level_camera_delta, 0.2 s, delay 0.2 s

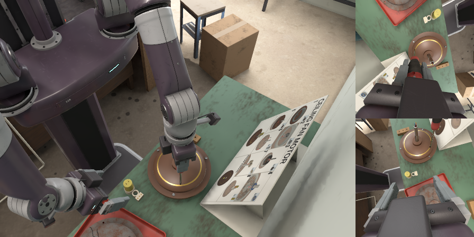R -174 660 272, 39 82 42, 73 0 -68, 94. L 4 632 336, 0 100 0, -29 0 96, 34. Base. Camera 865, 0 80 60, 100 0 0

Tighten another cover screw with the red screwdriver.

R500500500500500500500 L520494516500416500490 B500500500
